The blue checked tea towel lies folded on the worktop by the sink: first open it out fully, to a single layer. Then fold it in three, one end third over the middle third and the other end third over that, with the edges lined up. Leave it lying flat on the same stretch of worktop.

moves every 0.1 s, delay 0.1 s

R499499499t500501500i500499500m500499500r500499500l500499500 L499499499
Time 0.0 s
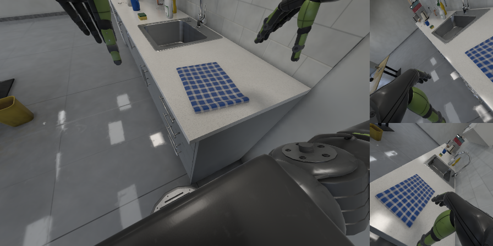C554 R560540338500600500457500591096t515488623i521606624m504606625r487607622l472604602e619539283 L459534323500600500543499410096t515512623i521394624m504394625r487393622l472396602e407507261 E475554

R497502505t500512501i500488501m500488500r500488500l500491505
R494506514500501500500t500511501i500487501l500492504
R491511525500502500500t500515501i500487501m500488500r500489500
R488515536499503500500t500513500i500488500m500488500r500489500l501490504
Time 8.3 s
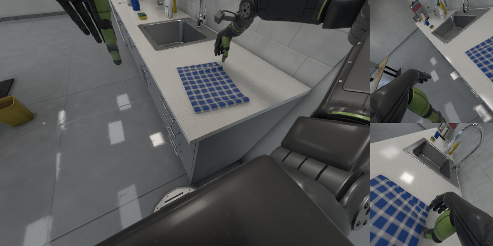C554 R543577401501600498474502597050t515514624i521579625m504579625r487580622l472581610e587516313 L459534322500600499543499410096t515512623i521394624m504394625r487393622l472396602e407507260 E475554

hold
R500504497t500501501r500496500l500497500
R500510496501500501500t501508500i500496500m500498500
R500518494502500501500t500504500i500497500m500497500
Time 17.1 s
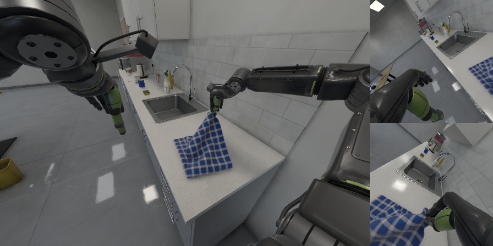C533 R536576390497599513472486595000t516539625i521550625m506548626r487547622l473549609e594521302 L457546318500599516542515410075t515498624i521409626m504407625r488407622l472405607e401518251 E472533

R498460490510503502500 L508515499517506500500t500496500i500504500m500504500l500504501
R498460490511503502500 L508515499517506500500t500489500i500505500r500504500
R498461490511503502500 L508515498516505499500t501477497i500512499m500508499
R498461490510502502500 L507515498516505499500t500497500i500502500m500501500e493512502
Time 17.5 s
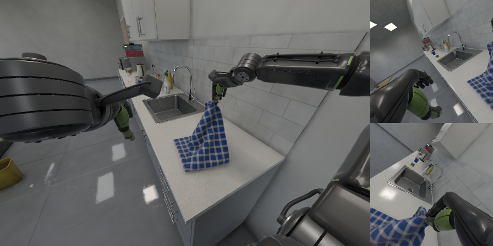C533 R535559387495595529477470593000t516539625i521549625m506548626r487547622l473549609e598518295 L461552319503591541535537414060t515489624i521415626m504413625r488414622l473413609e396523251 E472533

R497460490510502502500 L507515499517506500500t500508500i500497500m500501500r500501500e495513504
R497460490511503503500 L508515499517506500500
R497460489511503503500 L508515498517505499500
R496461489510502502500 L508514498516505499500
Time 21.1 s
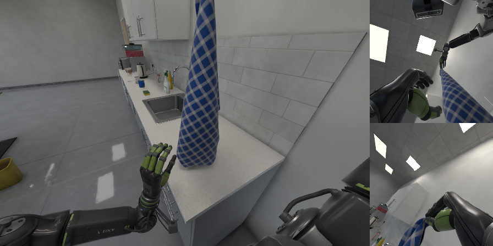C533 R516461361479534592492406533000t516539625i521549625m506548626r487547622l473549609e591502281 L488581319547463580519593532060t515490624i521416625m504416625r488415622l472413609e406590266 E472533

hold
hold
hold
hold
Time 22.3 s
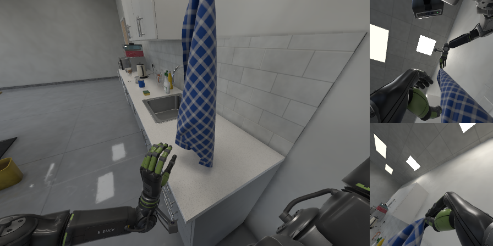C533 R516461361479534592492406533000t516539625i521549625m506548626r487547622l473549609e591502281 L488581319547463580519593532060t515490624i521416625m504416625r488415622l472413609e406590266 E472533

hold
hold
hold
hold
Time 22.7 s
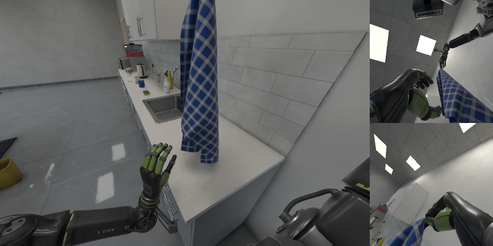C533 R516461361479534592492406533000t516539625i521549625m506548626r487547622l473549609e591502281 L488581319547463580519593532060t515490624i521416625m504416625r488415622l472413609e406590266 E472533

hold
hold
hold
hold
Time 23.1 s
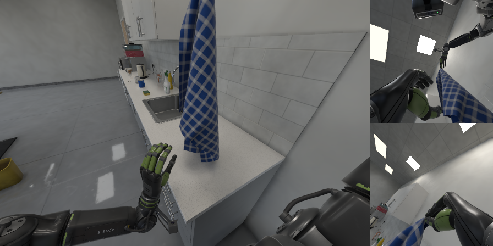C533 R516461361479534592492406533000t516539625i521549625m506548626r487547622l473549609e591502281 L488581319547463580519593532060t515490624i521416625m504416625r488415622l472413609e406590266 E472533

hold
hold
hold
hold
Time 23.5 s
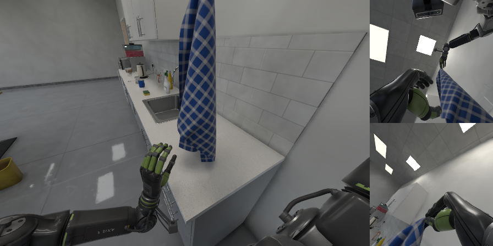C533 R516461361479534592492406533000t516539625i521549625m506548626r487547622l473549609e591502281 L488581319547463580519593532060t515490624i521416625m504416625r488415622l472413609e406590266 E472533

hold
hold
hold
hold
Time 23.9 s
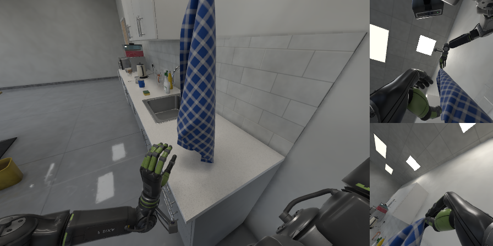C533 R516461361479534592492406533000t516539625i521549625m506548626r487547622l473549609e591502281 L488581319547463580519593532060t515490624i521416625m504416625r488415622l472413609e406590266 E472533

hold
hold
hold
hold
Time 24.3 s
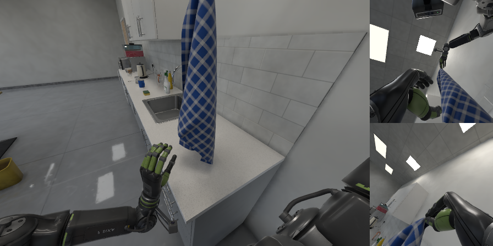C533 R516461361479534592492406533000t516539625i521549625m506548626r487547622l473549609e591502281 L488581319547463580519593532060t515490624i521416625m504416625r488415622l472413609e406590266 E472533

hold
hold
hold
hold
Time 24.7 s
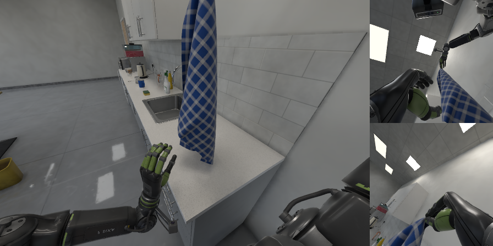C533 R516461361479534592492406533000t516539625i521549625m506548626r487547622l473549609e591502281 L488581319547463580519593532060t515490624i521416625m504416625r488415622l472413609e406590266 E472533

hold
hold
hold
hold
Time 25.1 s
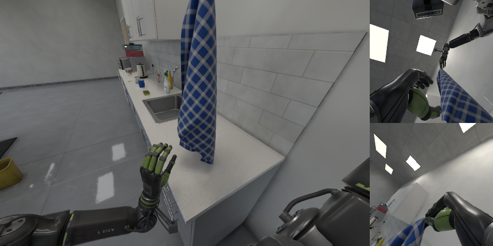C533 R516461361479534592492406533000t516539625i521549625m506548626r487547622l473549609e591502281 L488581319547463580519593532060t515490624i521416625m504416625r488415622l472413609e406590266 E472533

hold
hold
hold
hold
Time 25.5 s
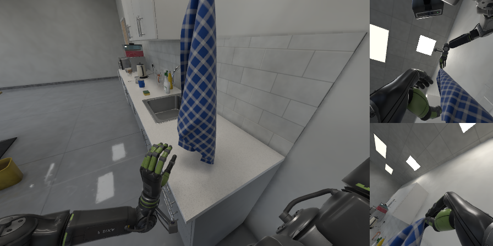C533 R516461361479534592492406533000t516539625i521549625m506548626r487547622l473549609e591502281 L488581319547463580519593532060t515490624i521416625m504416625r488415622l472413609e406590266 E472533

hold
hold
hold
hold
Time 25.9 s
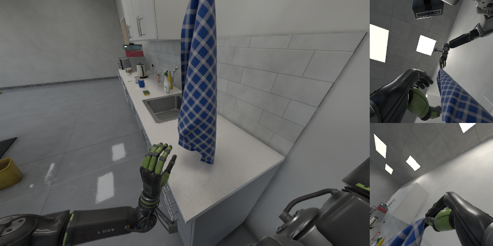C533 R516461361479534592492406533000t516539625i521549625m506548626r487547622l473549609e591502281 L488581319547463580519593532060t515490624i521416625m504416625r488415622l472413609e406590266 E472533

hold
hold
hold
hold
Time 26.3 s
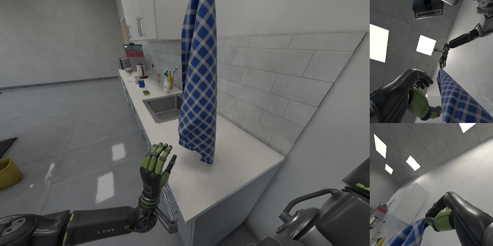C533 R516461361479534592492406533000t516539625i521549625m506548626r487547622l473549609e591502281 L488581319547463580519593532060t515490624i521416625m504416625r488415622l472413609e406590266 E472533

hold
hold
hold
hold
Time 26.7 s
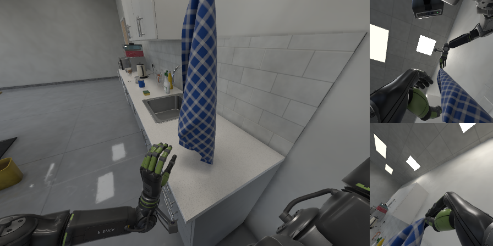C533 R516461361479534592492406533000t516539625i521549625m506548626r487547622l473549609e591502281 L488581319547463580519593532060t515490624i521416625m504416625r488415622l472413609e406590266 E472533

hold
hold
hold
hold
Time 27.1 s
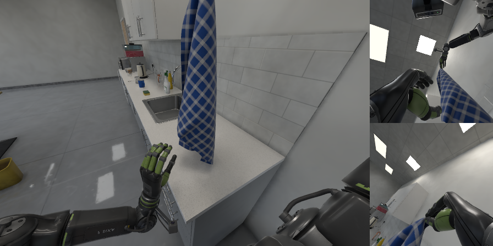C533 R516461361479534592492406533000t516539625i521549625m506548626r487547622l473549609e591502281 L488581319547463580519593532060t515490624i521416625m504416625r488415622l472413609e406590266 E472533

hold
hold
hold
hold
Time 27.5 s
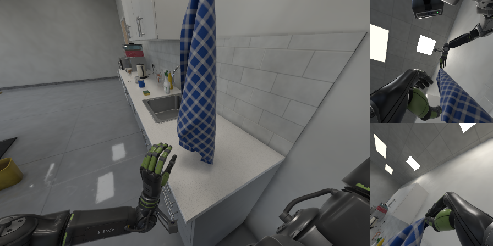C533 R516461361479534592492406533000t516539625i521549625m506548626r487547622l473549609e591502281 L488581319547463580519593532060t515490624i521416625m504416625r488415622l472413609e406590266 E472533

hold
hold
hold
hold
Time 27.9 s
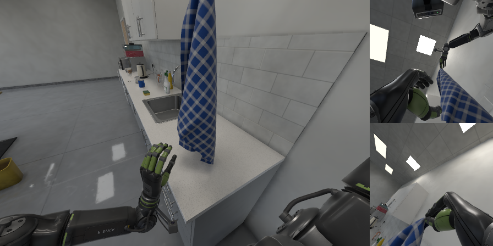C533 R516461361479534592492406533000t516539625i521549625m506548626r487547622l473549609e591502281 L488581319547463580519593532060t515490624i521416625m504416625r488415622l472413609e406590266 E472533

hold
hold
hold
hold
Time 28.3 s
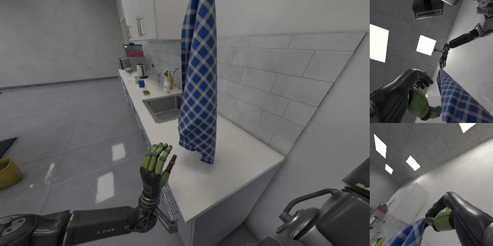C533 R516461361479534592492406533000t516539625i521549625m506548626r487547622l473549609e591502281 L488581319547463580519593532060t515490624i521416625m504416625r488415622l472413609e406590266 E472533

hold
hold
hold
hold
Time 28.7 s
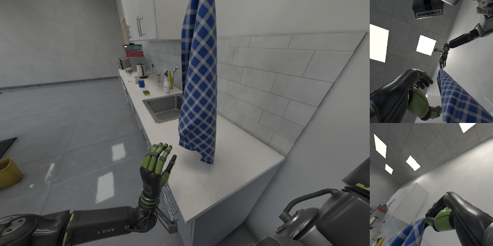C533 R516461361479534592492406533000t516539625i521549625m506548626r487547622l473549609e591502281 L488581319547463580519593532060t515490624i521416625m504416625r488415622l472413609e406590266 E472533

hold
hold
hold
hold
hold
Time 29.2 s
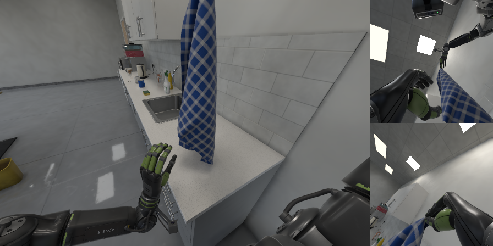C533 R516461361479534592492406533000t516539625i521549625m506548626r487547622l473549609e591502281 L488581319547463580519593532060t515490624i521416625m504416625r488415622l472413609e406590266 E472533

hold
hold
hold
hold
